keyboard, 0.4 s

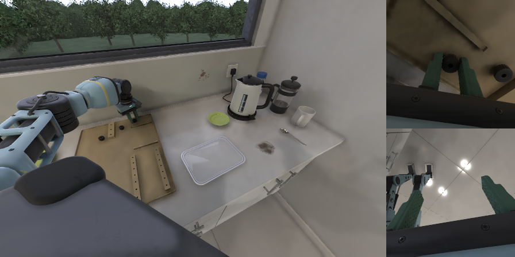R 455 244 -24, 0 100 0, 97 0 -26, 90. L -346 481 588, 0 100 0, -64 0 -76, 25. Base. Head 26 43. Camera 1352, 0 68 73, 100 0 0

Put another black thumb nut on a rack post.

L> d1 r32 s5 x25
